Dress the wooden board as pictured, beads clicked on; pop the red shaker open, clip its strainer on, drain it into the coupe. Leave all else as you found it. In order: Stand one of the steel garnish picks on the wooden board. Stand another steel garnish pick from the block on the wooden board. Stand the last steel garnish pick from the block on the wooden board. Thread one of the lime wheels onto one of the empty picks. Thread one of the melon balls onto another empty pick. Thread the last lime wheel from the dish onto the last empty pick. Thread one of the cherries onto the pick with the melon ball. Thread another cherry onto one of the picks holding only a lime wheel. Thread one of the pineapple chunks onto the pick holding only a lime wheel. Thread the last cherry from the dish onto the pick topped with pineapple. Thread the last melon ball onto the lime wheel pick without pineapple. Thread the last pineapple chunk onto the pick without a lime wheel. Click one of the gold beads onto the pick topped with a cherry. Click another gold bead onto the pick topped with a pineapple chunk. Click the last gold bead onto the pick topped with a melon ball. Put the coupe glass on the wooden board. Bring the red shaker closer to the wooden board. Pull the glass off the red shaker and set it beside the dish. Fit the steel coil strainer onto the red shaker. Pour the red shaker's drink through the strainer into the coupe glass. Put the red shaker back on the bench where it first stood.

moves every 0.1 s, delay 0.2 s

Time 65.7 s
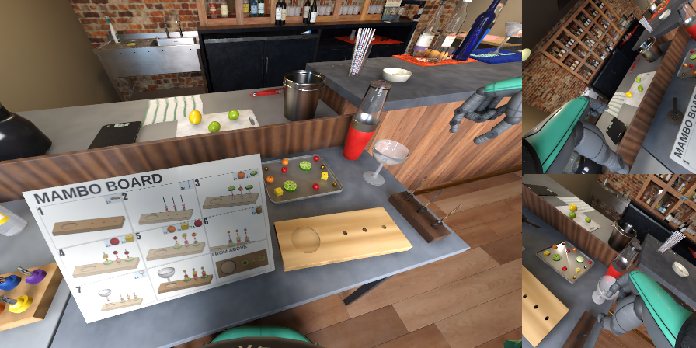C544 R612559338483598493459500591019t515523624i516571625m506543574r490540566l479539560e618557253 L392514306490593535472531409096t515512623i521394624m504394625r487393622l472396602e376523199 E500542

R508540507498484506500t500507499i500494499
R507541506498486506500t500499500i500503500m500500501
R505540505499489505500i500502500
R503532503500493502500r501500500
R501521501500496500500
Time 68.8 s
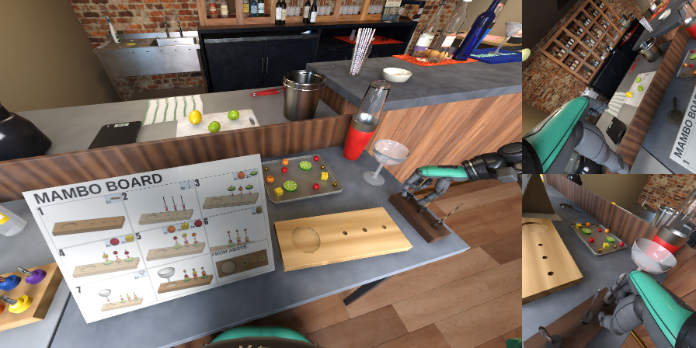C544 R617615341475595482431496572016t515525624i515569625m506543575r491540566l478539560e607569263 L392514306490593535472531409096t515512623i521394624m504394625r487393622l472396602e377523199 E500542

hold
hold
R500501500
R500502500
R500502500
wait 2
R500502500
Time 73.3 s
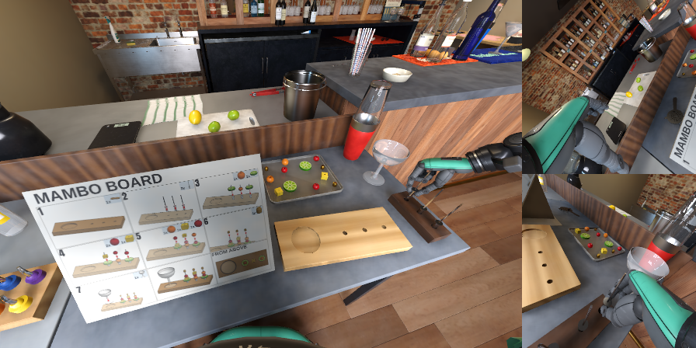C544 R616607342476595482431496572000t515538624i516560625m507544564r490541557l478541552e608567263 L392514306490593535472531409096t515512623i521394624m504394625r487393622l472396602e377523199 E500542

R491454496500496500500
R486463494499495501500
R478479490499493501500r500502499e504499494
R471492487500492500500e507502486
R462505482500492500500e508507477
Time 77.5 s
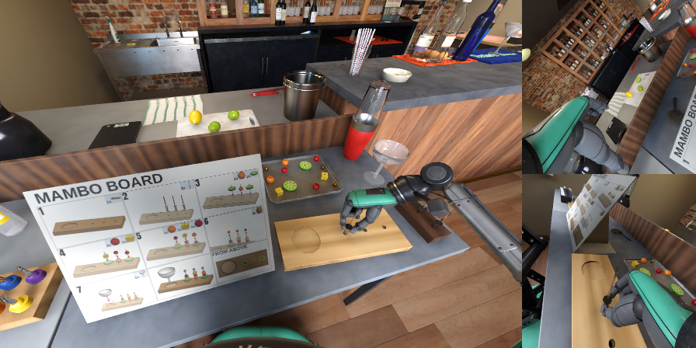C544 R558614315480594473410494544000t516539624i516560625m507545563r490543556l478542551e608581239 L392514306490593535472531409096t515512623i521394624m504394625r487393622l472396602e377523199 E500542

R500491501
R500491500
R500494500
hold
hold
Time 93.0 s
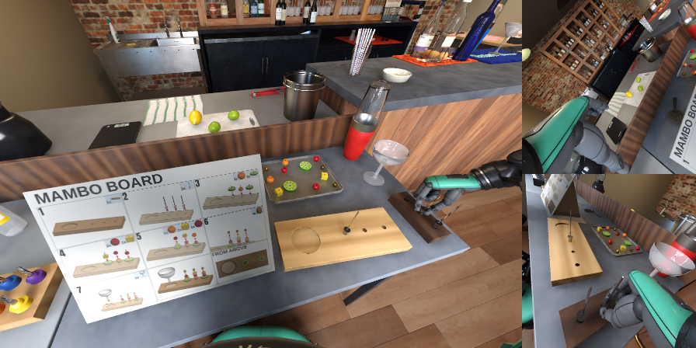C544 R619616331479595478419496559001t515535625i516557626m507544572r490540564l479539558e611567258 L392514306490593535472531409096t515512623i521394624m504394625r487393622l472396602e377523199 E500542

Rr500501498
Rt500505499
R500495500
R500486500
R499476500
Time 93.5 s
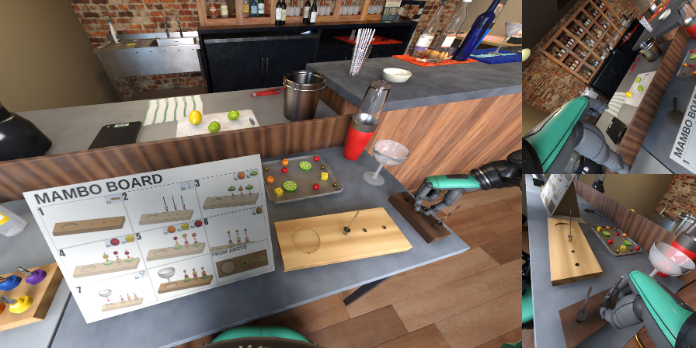C544 R619616331479595478419496559001t515535624i516558626m507544569r490541561l479540555e611567258 L392514306490593535472531409096t515512623i521394624m504394625r487393622l472396602e377523199 E500542

R496470500500498500500
R488470500500496500500
R478472500500494500500e505495496
R467477497500494500500
R456484492500494500500
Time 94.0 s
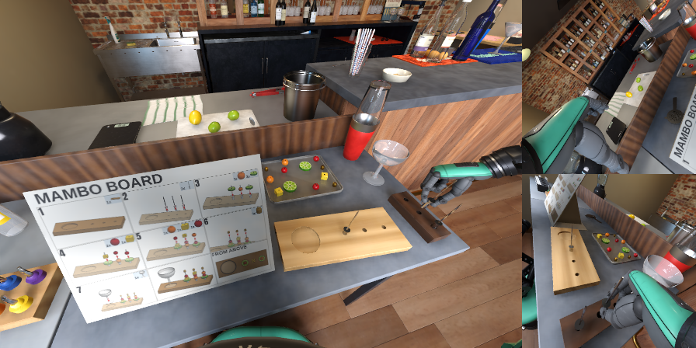C544 R617604331480595477418496556001t515535625i516558626m507544569r490541561l479540555e613564257 L392514306490593535472531409096t515512623i521394624m504394625r487393622l472396602e377523199 E500542

R450491487499495500500t501506498i501494498m500500499r500501499l500500499
R447496484499495501500t501507498i501493498m500500498r500501498
R448503483500493501500t501508498i501492498m500500497l500501498
R450511482500489501500t501509497i501491497r500501498
R455518482500488501500t501510497i501490497m500500497r500501498l501501498
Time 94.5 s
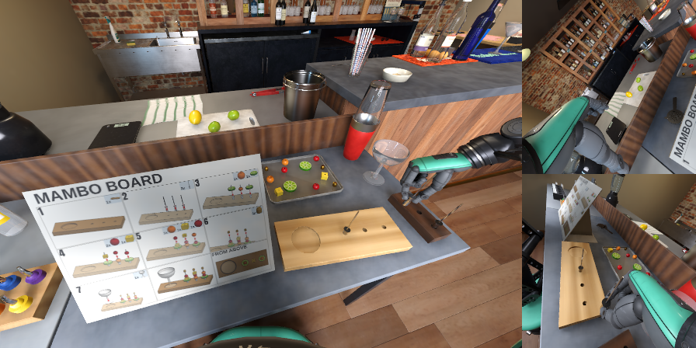C544 R591597325483595475411497546001t515535624i516557626m507544567r490541560l478540554e615567247 L392514306490593535472531409096t515512623i521394624m504394625r487393622l472396602e377523199 E500542

R464523484500488501500m500501498r500501498l500501498
R476524489500491501500m500501498r499501498
R489521495500495501500t501509497i502492497
R497516498t501506498i501494498
Rt501504499i501496499m500499502r500499501l501499501
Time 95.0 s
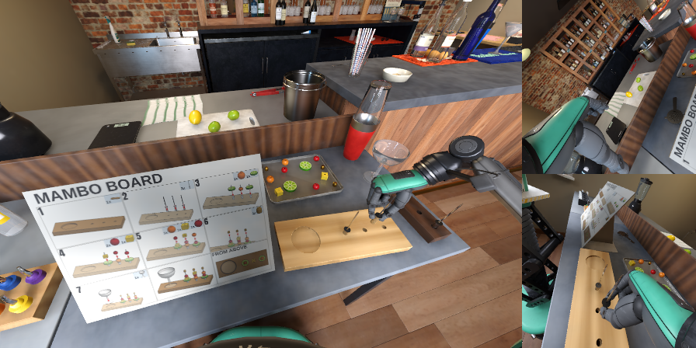C544 R573606318488595472404496529001t515535624i516557626m507545564r490543557l478542552e612573246 L392514306490593535472531409096t515512623i521394624m504394625r487393622l472396602e377523199 E500542

Rm500499503r500499502l501499502
Rr500499503
Rt500505499m499500502l501499502
hold
R500501500
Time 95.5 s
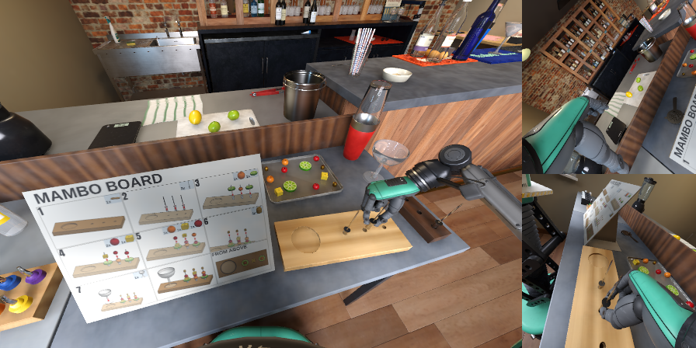C544 R572610317488595472404496528001t516535624i516558626m507544566r490542559l478541553e612574245 L392514306490593535472531409096t515512623i521394624m504394625r487393622l472396602e377523199 E500542

R499504500502500499500
R498507500504500499500
R499507500504500499500
R500506500
R500503500
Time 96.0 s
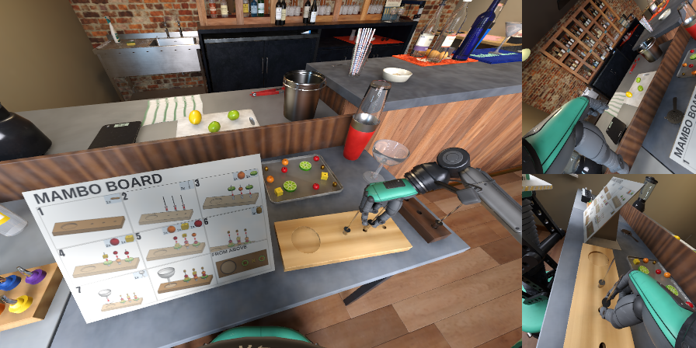C544 R571612317489596475404496528001t515535625i516558626m506544567r490542560l479540554e612574244 L392514306490593535472531409096t515512623i521394624m504394625r487393622l472396602e377523199 E500542

hold
hold
R500501499499500500500
R500501499498500500500
R500502500497500501500
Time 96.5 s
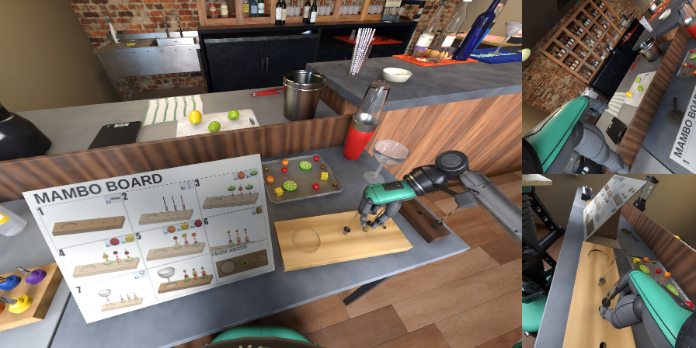C544 R572614318489597476404496528001t515535625i516558626m506544567r490542560l479540554e612575243 L392514306490593535472531409096t515512623i521394624m504394625r487393622l472396602e377523199 E500542

R500503501496500501500
R500504502495500501500
R500504502495500500500t501506498i501494498
R500502502497500500500t501505498i500495498
Rt500503499i500497499
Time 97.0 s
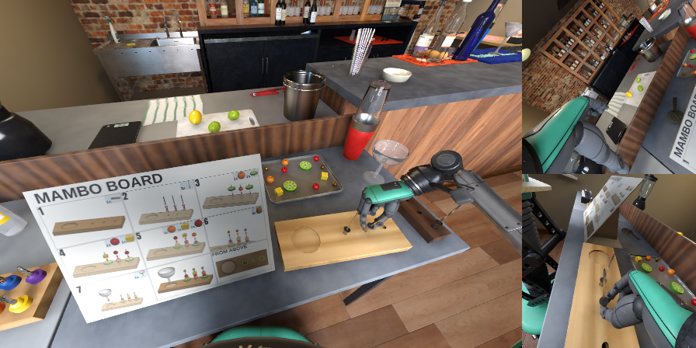C544 R571615318488594469404497528000t516538624i517554625m506544567r490542560l479540554e610576247 L392514306490593535472531409096t515512623i521394624m504394625r487393622l472396602e377523199 E500542

hold
Rt499500501i500499501m500500507r500499506l500499505
Rt499501501
Ri500498500
R500498500t500497500i500504500m500500502
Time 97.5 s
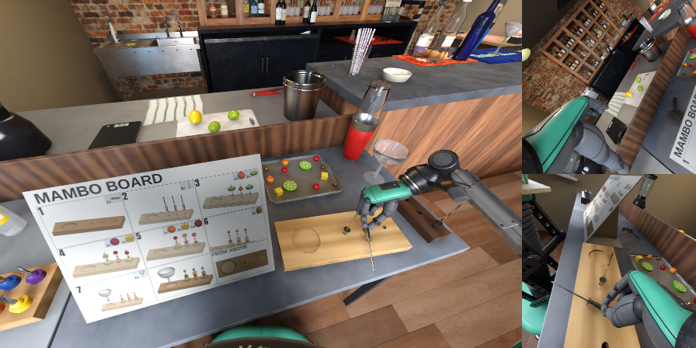C544 R571615318488594468404497528000t515539624i517553625m506544571r490541563l479539557e610576247 L392514306490593535472531409096t515512623i521394624m504394625r487393622l472396602e377523199 E500542

R500490499t500491500i499511500
R501482499501500500500t500487500i498515500
R505479497505500499500
R510481493508500498500i499506500
R516483488512500497500
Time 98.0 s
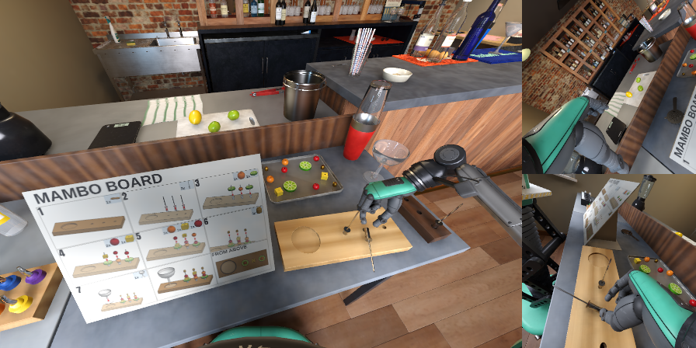C544 R572610318488595470404497528009t515529624i515564625m506544575r490541566l479539559e611575247 L392514306490593535472531409096t515512623i521394624m504394625r487393622l472396602e377523199 E500542

R521484485515500496500
R524486484517500495500
R524487484518499495500
R522489485518499495500
R521491487517500496500
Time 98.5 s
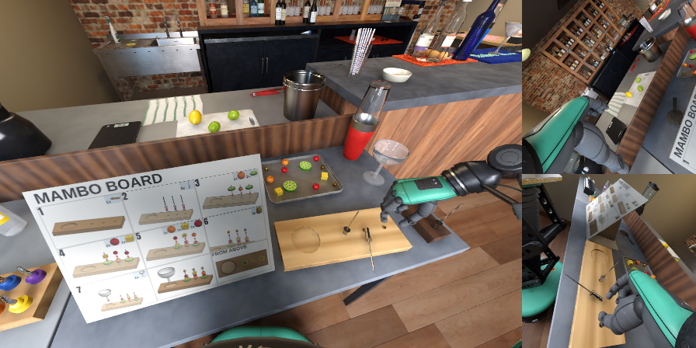C544 R582602312495600496404497528015t515526624i515567625m506544575r490541566l479539559e617568231 L392514306490593535472531409096t515512623i521394624m504394625r487393622l472396602e376523199 E500542

R517494490515499496500
R513496492513499496500
R509497495510499497500
R507499497508500498500
R504499498507500498500
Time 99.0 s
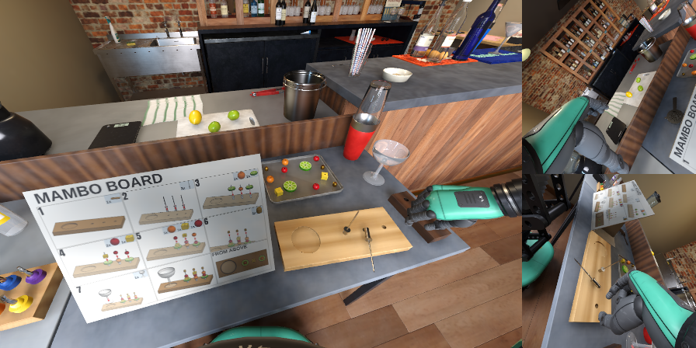C544 R592598307503597525403496526015t515526624i515567625m506544575r490541566l479539559e611575215 L392514306490593535472531409096t515512623i521394624m504394625r487393622l472396602e377523199 E500542

R503499497506500498500
R503499497505499498500
R502500498506499499500
R501500499506500499500
R501501499506500499500e493503490
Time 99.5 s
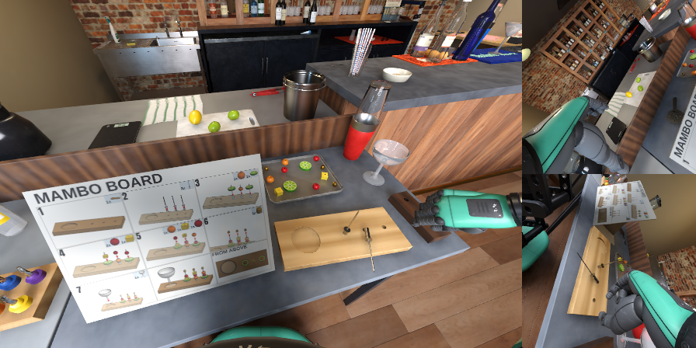C544 R594597306506593536403497524015t515526624i515567625m506544575r490541566l479539559e607579209 L392514306490593535472531409096t515512623i521394624m504394625r487393622l472396602e377523199 E500542

R500501499506500498500
R499501498506500498500
R498501499506500498500
R497502499506500499500
R496503500506500499500
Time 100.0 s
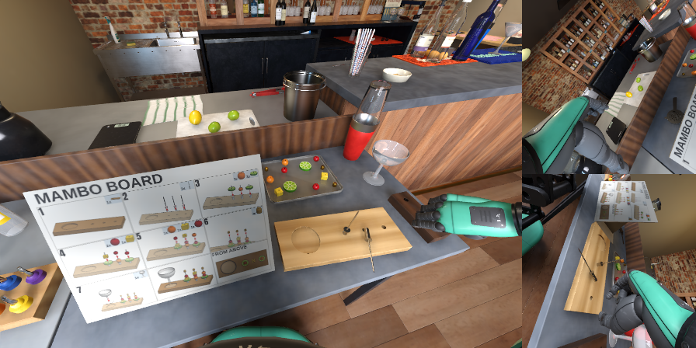C544 R594597306509588547403497524015t515526624i515567625m506544575r490541566l479539559e602582204 L392514306490593535472531409096t515512623i521394624m504394625r487393622l472396602e377523199 E500542

R495504500506500498500
R491506500508500498500
R485509501510501497500
R474515503513503496500
R464520505515503495500
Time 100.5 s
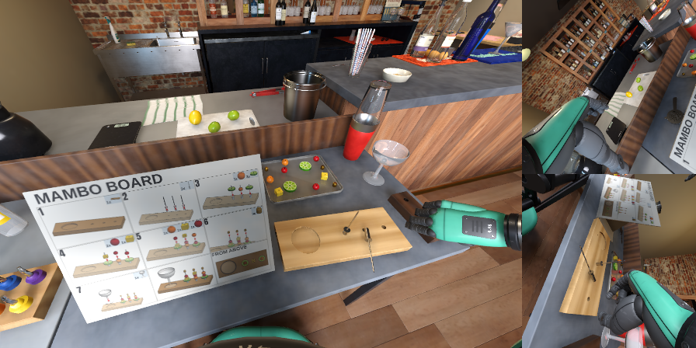C544 R591600306512581558403497524015t515526624i515567625m506544575r490541566l479539559e596585200 L392514306489593535472531409096t515512623i521394624m504394625r487393622l472396602e377523199 E500542

R461523506516503494500
R463523506515503494500
R473520504512503496500
R484515502508501497500
R494508500504500499500
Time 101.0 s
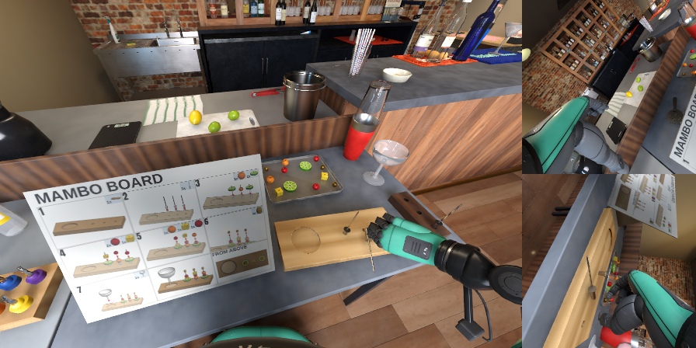C544 R573610310524560576405500530015t515526624i515567625m506544575r490541566l479539559e573590187 L392514306490593535472531409096t515512623i521394624m504394625r487393622l472396602e377523199 E500542

R499503500
hold
hold
R499503499502500499500
R499506498504501499500e500493491
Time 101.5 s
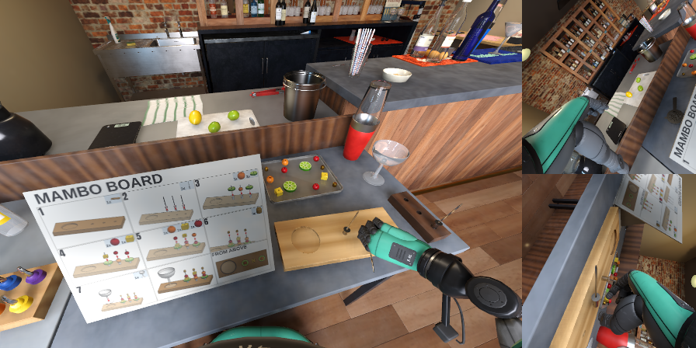C544 R571612310525557578405500530015t515526624i515567625m506544575r490541566l479539559e570590186 L392514306490593535472531409096t515512623i521394624m504394625r487393622l472396602e377523199 E500542

R499507497504501499500e505491491
R500507498e506493493
R500507499e503497497
R500507500e501499499
R500507500e500500499
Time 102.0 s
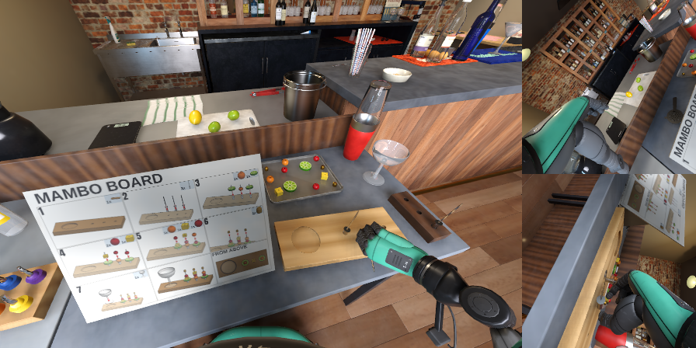C544 R571615310527553581405500531015t515526624i515567625m506544575r490541566l479539559e571587183 L392514306490593535472531409096t515512623i521394624m504394625r487393622l472396602e377523199 E500542

R500506500e500500499
hold
hold
R500500500
hold
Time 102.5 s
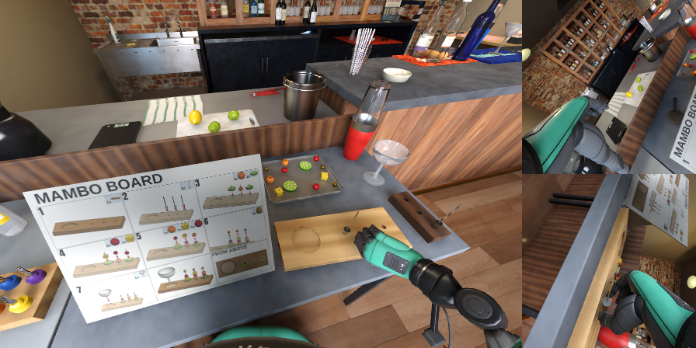C544 R571618310526553581405500531015t515526624i515567625m506544575r490541566l479539559e571587182 L392514306490593535472531409096t515512623i521394624m504394625r487393622l472396602e377523199 E500542

hold
R500499500
R500498500
hold
R500499500
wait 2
Rt500503500i500497500
Rt500505500i500495500
Rt500505500
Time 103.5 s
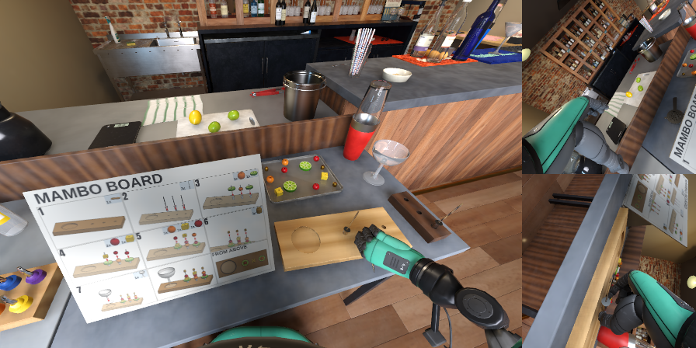C544 R571618310526553581405500531015t515526624i515567625m506544575r490541566l479539559e572587182 L392514306490593535472531409096t515512623i521394624m504394625r487393622l472396602e377523199 E500542

Rt500504500i500495500
Rt500504500i501495500
Rt500504500i501495500
Rt500504500i501495500
Rt500504500i500495500
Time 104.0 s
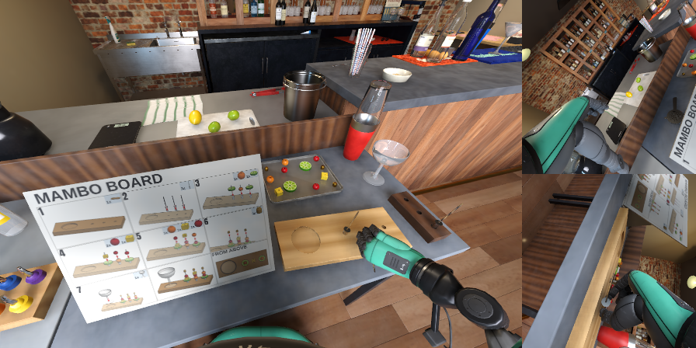C544 R571618310526553581405500531004t515533624i516560626m506544575r490541566l479539559e572587182 L392514306490593535472531409096t515512623i521394624m504394625r487393622l472396602e377523199 E500542

Rt500503499i500496499m500500499
Rt501507498i501492497m500500497r500500498l500500498
Rt501509497i502491496r500500497l501500497
Rt501511497i502490497m500500497
Rm500500497r500500497l501501497
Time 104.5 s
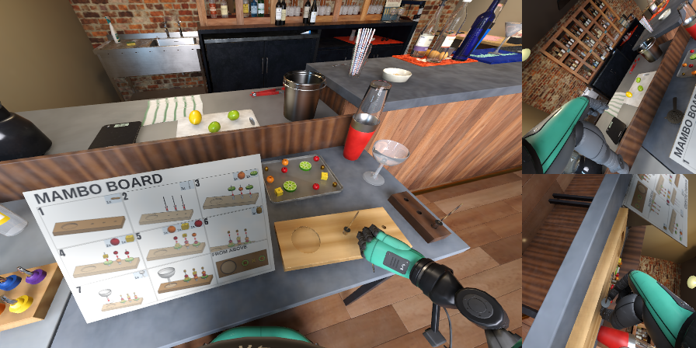C544 R571618310526553581405500531001t515534624i516557626m506544573r490541565l478539558e572587182 L392514306490593535472531409096t515512623i521394624m504394625r487393622l472396602e377523199 E500542

Rt501510497i501490497m500500497r500500497
Rm500500497l500500498
R500499500m500500497r500501497l500500498
R500493500
R500486500m500500497r500501497l500501498
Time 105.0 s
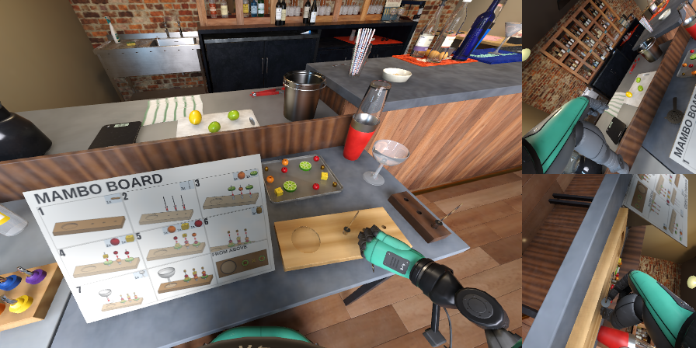C544 R571618310526553581405500531000t515535624i516557626m506544568r490540560l479540554e572587182 L392514306490593535472531409096t515512623i521394624m504394625r487393622l472396602e377523199 E500542

R500482501
R502482501499500500500m500500497r500501498l500501498
R508484501496500501500
R517488501493500503500
R531493502490498505500m500501499r500501499l500501500
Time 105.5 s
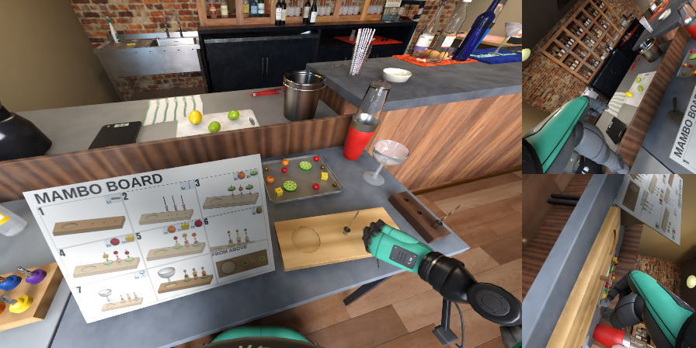C544 R572610310526554580405500531000t515535624i516557626m506544564r490542557l478541552e573587183 L392514306490593535472531409096t515512623i521394624m504394625r487393622l472396602e377523199 E500542

R542497503486497506500e537499524
R547497505484497506500
R544497506483498506500
R535496506483499506500
R525496506484500506500
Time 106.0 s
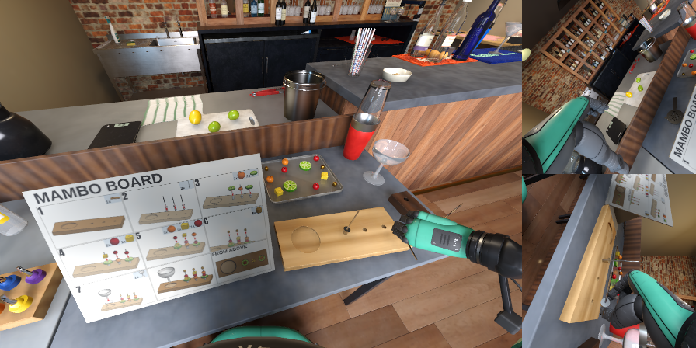C544 R590608310517573566404497527001t515535624i516557626m506545563r490543556l478542551e589586193 L392514306490593535472531409096t515512623i521394624m504394625r487393622l472396602e376523199 E500542

R516495506487501505500
R511496506489502504500t500506498i501492497
R507497505490502503500t500504499i501495498m500499502r500499501l501499501
R505497504491501503500m500499503r500499503l501499502
R504497503492501503500t501505499m500499503l501499503
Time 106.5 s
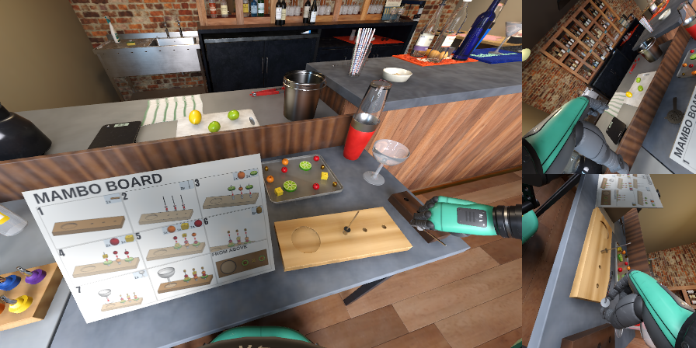C544 R601607313508590543405494529002t515534624i516557626m506545564r490543556l478542551e606579208 L392514306490593535472531409096t515512623i521394624m504394625r487393622l472396602e377523199 E500542

R503497503493501503500m500500502r500499502
R502497504493501502500
R501497504494501502500
R501498503494501503500
R501498503493501503500
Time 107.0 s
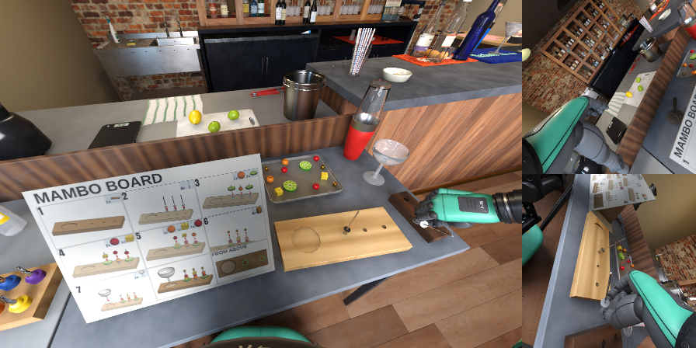C544 R602606314504595532405494531001t515534625i516557625m506544567r490541559l479541554e611575213 L392514306490593535472531409096t515512623i521394624m504394625r487393622l472396602e377523199 E500542

R500497504493501502500
R499497503494501502500
R499498503494501503500
R499498503493501503500
R498497504493501502500
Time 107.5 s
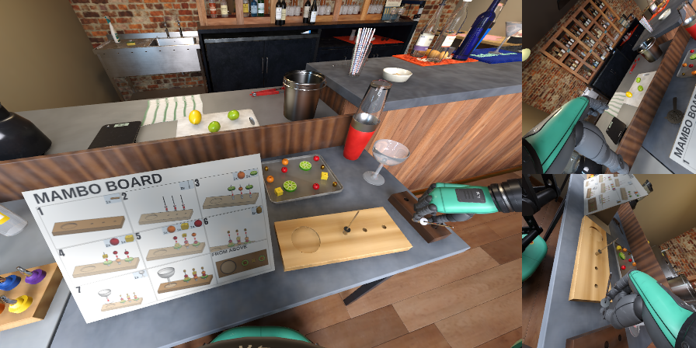C544 R602605315500598520406493534001t515534625i516557625m506544567r490541559l479541554e614571219 L392514306490593535472531409096t515512623i521394624m504394625r487393622l472396602e377523199 E500542

R497497503493501502500
R495498503492502503500
R493498503491502504500
R488497505489501504500
R482498505486501505500
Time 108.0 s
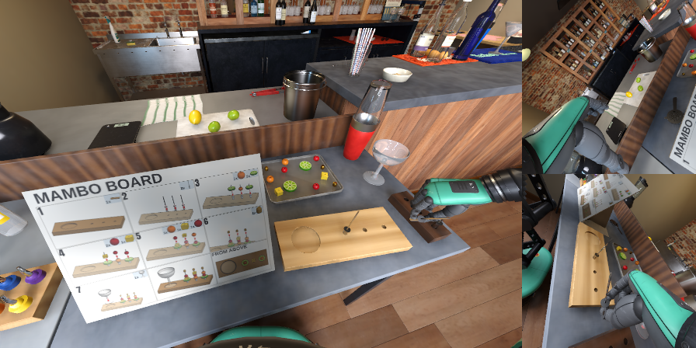C544 R599604316494600504408493537001t515534625i516557625m506544567r490541559l479541554e618566227 L392514306490593535472531409096t515512623i521394624m504394625r487393622l472396602e377523199 E500542

R473499504483502505500
R465500503482503504500
R459502503483503504500t501506498i501494498m500499501r500500501
R459505502484502504500t501507498i501493498
R467506501486501504500t501506498i501494498m500500499r500501500
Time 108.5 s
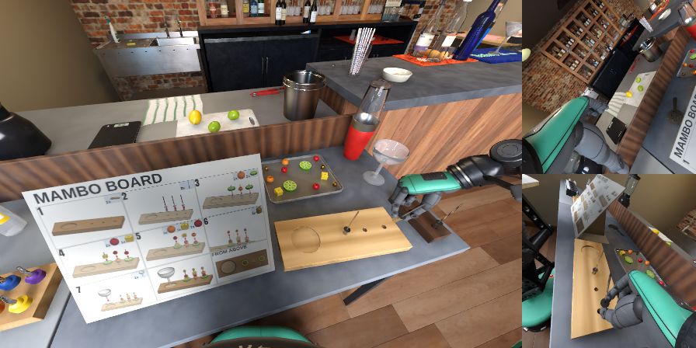C544 R586604317487597478409497542001t515534625i516557625m506544567r490541559l479541554e619562237 L392514306489593535472531409096t515512623i521394624m504394625r487393622l472396602e377523199 E500542

R478508501490501503500t501505499i501495499m500500499
R489512501494501502500
R496514500497501501500m500500501
R499509500r500499500
hold
